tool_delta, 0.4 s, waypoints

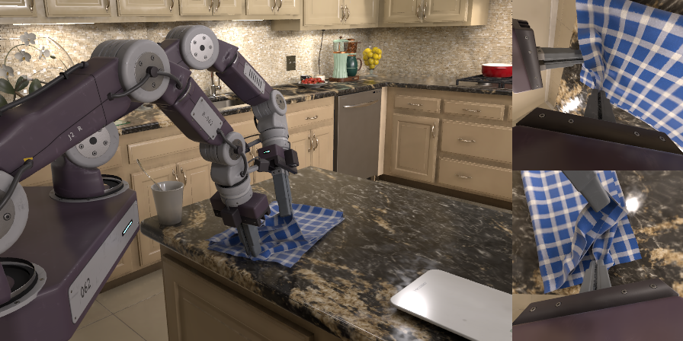R -19 460 957, 19 94 28, 83 0 -56, 3. L 57 402 1024, 12 83 -55, 44 46 77, 3. Camera 480, -1 28 96, 100 3 0

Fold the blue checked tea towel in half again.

R492516501500500500502 L500500500500500500497
